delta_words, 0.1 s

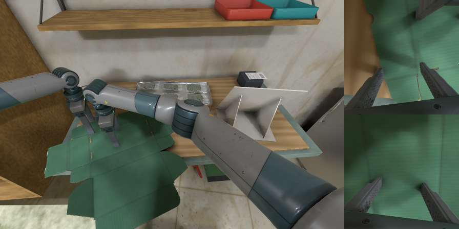R -261 588 427, 0 100 0, 23 0 -97, 90. L -398 580 484, 2 100 -7, 37 -7 -93, 84. Base. Head 0 46. Camera 1435, 0 72 69, 100 0 0

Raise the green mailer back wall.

R down 7 away 1 tipaway 0 open 1 L left 1 up 7 tipaway 0 B500500500
